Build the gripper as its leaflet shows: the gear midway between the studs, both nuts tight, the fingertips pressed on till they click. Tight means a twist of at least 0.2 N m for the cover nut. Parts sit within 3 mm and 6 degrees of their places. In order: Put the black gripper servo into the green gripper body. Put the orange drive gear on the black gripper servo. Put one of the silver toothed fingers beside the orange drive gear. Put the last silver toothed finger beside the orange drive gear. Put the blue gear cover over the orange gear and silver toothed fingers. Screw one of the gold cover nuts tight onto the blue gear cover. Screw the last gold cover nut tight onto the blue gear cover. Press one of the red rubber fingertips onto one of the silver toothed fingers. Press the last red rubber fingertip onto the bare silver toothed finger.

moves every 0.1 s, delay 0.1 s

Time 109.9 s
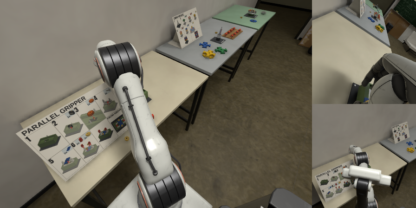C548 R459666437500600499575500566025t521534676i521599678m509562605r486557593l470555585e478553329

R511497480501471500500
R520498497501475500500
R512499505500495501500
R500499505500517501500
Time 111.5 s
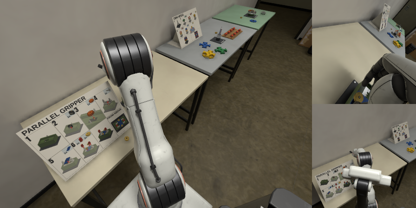C548 R463666434499600499553501585029t521530677i521599678m509562605r486557593l470555585e484546323

R497499508500527500500t500504499
R502499511500530499500t502506499
R512499510500530500500t502508499
R515500507500526500500t502510499
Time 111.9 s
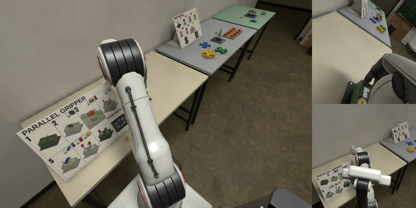C548 R464666437499600500583501556032t522527677i521599678m509562605r486557593l470555585e479553331

R498499505500505499500t500512499
R478499502500483499500t497512498
R477498487500472499500t497506499
R490498475501470500500t499498500
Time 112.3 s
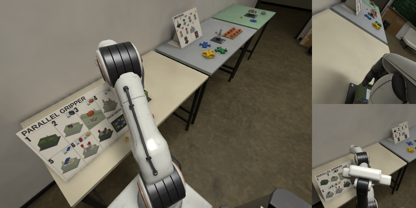C548 R459666437500600499575500566020t522539676i521599678m509562605r486557593l470555585e478552329

R510498482501470501500t500495501
R521498497501474501500t500495501
R513499505500495501500
R500499505500517500500
